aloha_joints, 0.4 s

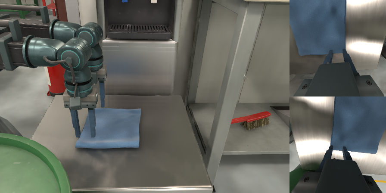R joints 51 17 20 0 -90 -96, 322 -513 475, 0 0 -100, 71 -71 0, 32. L joints -56 146 151 0 -90 -79, 439 -410 475, 0 0 -100, -71 71 0, 32. Torso joints 225. Camera 56 -971 909, 64 57 -52, 68 -74 3
[-0.981, 0.146, 0.151, -0.002, -1.570, -1.377, 0.41, 0.898, 0.017, 0.020, -0.001, -1.572, -1.683, 0.40, 0.225]

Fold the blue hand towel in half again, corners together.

[-0.981, 0.145, 0.151, -0.002, -1.570, -1.377, 0.41, 0.898, 0.017, 0.020, -0.001, -1.572, -1.683, 0.40, 0.195]
